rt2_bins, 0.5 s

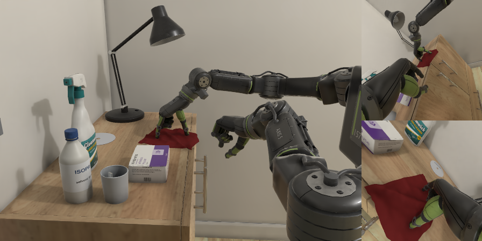R 589 -341 13, 3 -5 -100, 95 30 1, 67, tips 15 -12 123, 16 95 126, 7 43 75, -10 40 66, -21 39 59. L 416 -91 71, 34 -29 -89, -42 80 -42, 12, tips 15 -28 124, 15 -66 125, 6 -43 74, -10 -41 66, -21 -39 60. Camera 484 678 405, 6 -95 -32, -100 -7 0

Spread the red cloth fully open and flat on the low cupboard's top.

0 136 132 129 129 128 144 78 128 128 128 127 129 128 128 128 128 128 128 128 128 128 128 128 128 128 128 128 128 223 128 128 128 128 128 128 128 128 128 128 128 128 128 128 128
